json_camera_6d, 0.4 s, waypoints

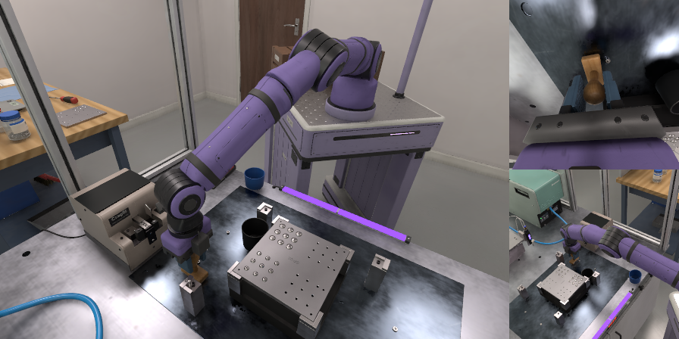R -141 201 628, -1 83 56, 57 -46 68, 30. Camera 573, 1 -83 -56
{"arm": {"position": [-0.141, 0.201, 0.628], "rotation": [-0.820, -0.325, 0.472, 0.573, -0.456, 0.681], "gripper": 0.030}}

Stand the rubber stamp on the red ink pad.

{"arm": {"position": [-0.141, 0.193, 0.623], "rotation": [-0.820, -0.325, 0.472, 0.573, -0.455, 0.682], "gripper": 0.023}}
